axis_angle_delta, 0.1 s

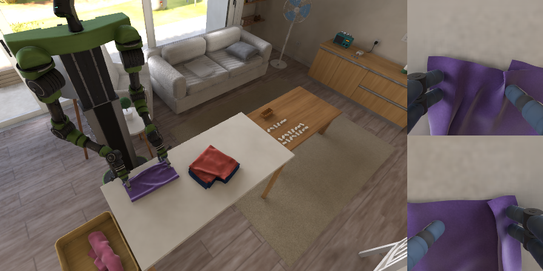R 381 -102 804, 15 -1 -99, -99 5 -15, 70, tips 0 -44 145, 12 42 147, -12 44 146. L 381 192 804, 15 2 -99, 99 7 15, 70, tips 0 43 146, 12 -43 147, -12 -43 146. Base. Camera 1217 -205 2140, -49 45 -75, 62 78 5

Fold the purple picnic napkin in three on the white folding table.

right position: -1.3 -0.1 -0.1; rotation: -0.22 -0.92 -0.33 0.1; gripper: 7.2; thumb: 0.0 0.0 0.0; index: 0.0 0.4 0.0; middle: 0.0 0.1 0.0
left position: -1.1 0.2 -0.1; rotation: 0.30 -0.93 -0.21 0.1; gripper: 7.1; thumb: 0.0 0.0 0.0; index: 0.0 -0.1 0.0; middle: 0.0 -0.1 0.0
base: 0.0 0.0 0.0
